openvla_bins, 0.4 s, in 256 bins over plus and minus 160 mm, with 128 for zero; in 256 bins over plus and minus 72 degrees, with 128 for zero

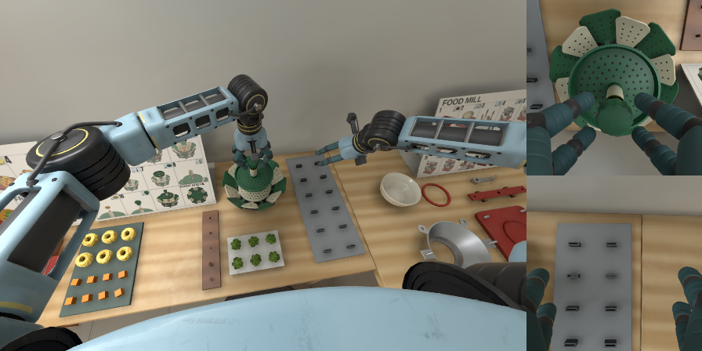R 248 -67 663, -8 14 99, 98 -16 10, 112, tips 18 -66 131, 19 65 131, -19 65 132, -19 -65 131. L -31 -45 613, 1 55 83, -99 14 -8, 34, tips 18 25 131, 19 -25 131, -19 -26 131, -19 25 131. Base. Head -9 57. Camera 697, 0 -54 -84

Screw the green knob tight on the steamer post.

128 128 128 128 128 128 255 128 128 128 128 128 128 128 128 128 128 128 128 128 128 128 128 128 128 17 128 117 128 128 139 128 128 140 128 128 116 128 128 128 128 128 128
